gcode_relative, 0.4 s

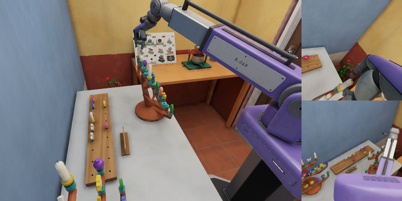R 480 -589 1177, 4 3 -100, 55 -83 0, 12, tips 15 26 122, 15 72 123, 7 34 79, -8 29 70, -18 30 62. Base. Camera 595 299 1468, -17 -78 -60, -98 19 4

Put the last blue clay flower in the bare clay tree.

G91 G1 X45.8 Y21.5 Z-12.7 A-2.4 B2.8 C4.0 S14.0
M100 (index) 0.2 -2.8 0.1
M100 (middle) -0.7 3.0 5.0
M100 (ring) 0.1 0.7 2.6
M100 (little) -0.3 -0.4 3.1
